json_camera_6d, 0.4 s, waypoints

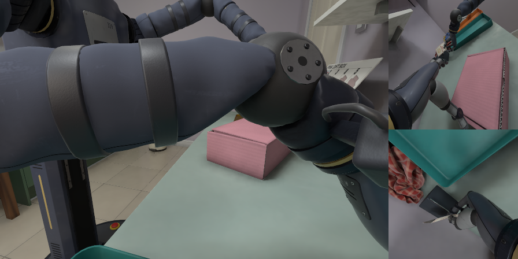R 252 76 144, 99 5 -15, -1 96 27, 2, tips 14 40 123, 21 49 125, 4 66 125, -12 62 121, -29 69 111. L 217 -62 519, 3 100 4, 0 -4 100, 96, tips 15 37 106, 21 -130 106, 4 -131 108, -12 -131 104, -30 -124 85. Base. Camera 1011, 1 -96 -27
{"right": {"position": [0.252, 0.076, 0.144], "rotation": [-0.155, 0.268, -0.951, -0.013, 0.962, 0.274], "gripper": 0.002, "thumb": [0.014, 0.040, 0.123], "index": [0.021, 0.049, 0.125], "middle": [0.004, 0.066, 0.125], "ring": [-0.012, 0.062, 0.121], "little": [-0.029, 0.069, 0.111]}, "left": {"position": [0.217, -0.062, 0.519], "rotation": [-0.999, 0.035, -0.002, -0.003, -0.043, 0.999], "gripper": 0.096, "thumb": [0.015, 0.037, 0.106], "index": [0.021, -0.130, 0.106], "middle": [0.004, -0.131, 0.108], "ring": [-0.012, -0.131, 0.104], "little": [-0.030, -0.124, 0.085]}, "base": [0.000, 0.000, 0.000]}

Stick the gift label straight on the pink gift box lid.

{"right": {"position": [0.252, 0.077, 0.143], "rotation": [-0.155, 0.269, -0.951, -0.013, 0.962, 0.274], "gripper": 0.000, "thumb": [0.016, 0.045, 0.122], "index": [0.020, 0.044, 0.123], "middle": [0.004, 0.066, 0.125], "ring": [-0.012, 0.062, 0.121], "little": [-0.029, 0.069, 0.111]}, "left": {"position": [0.238, -0.057, 0.537], "rotation": [-0.995, -0.057, 0.086, 0.096, -0.207, 0.974], "gripper": 0.096, "thumb": [0.015, 0.036, 0.106], "index": [0.021, -0.130, 0.107], "middle": [0.004, -0.131, 0.108], "ring": [-0.013, -0.131, 0.104], "little": [-0.031, -0.125, 0.084]}, "base": [0.000, 0.000, 0.000]}
